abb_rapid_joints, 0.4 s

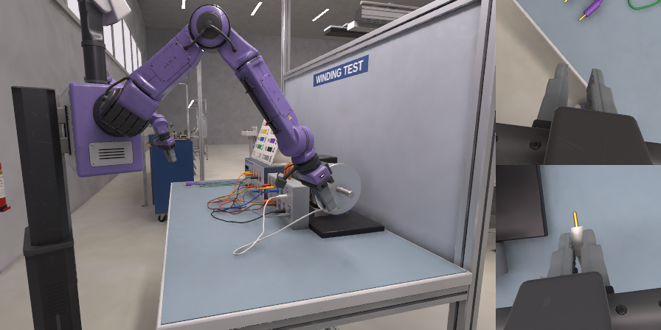R joints 145 28 -26 104 -134 6 115, 516 -532 130, 48 -18 -86, -34 -94 0, 11. L joints 169 47 -18 114 101 38 -153, 469 471 166, 33 10 -94, 30 -96 0, 22. Torso joints 768. Base. Camera -116 -993 351, 60 79 -14, 80 -61 -1
T_ROB_R: MoveAbsJ [144.8,27.6,-25.7,103.7,-134.5,6.0,114.5], vmax, fine, tool0;
T_ROB_R: g_MoveTo 11.0;
T_ROB_L: MoveAbsJ [168.8,46.7,-18.1,114.3,100.6,37.6,-152.7], vmax, fine, tool0;
T_ROB_L: g_MoveTo 22.3;
Set_torso [767.9];
Set_base [0.0,0.0,0.0];

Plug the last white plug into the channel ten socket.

T_ROB_R: MoveAbsJ [165.4,35.8,-29.5,129.3,-133.8,-16.1,114.7], vmax, fine, tool0;
T_ROB_R: g_MoveTo 0.2;
T_ROB_L: MoveAbsJ [168.6,46.8,-18.1,114.2,100.6,37.6,-152.6], vmax, fine, tool0;
Set_base [0.1,0.0,0.0];
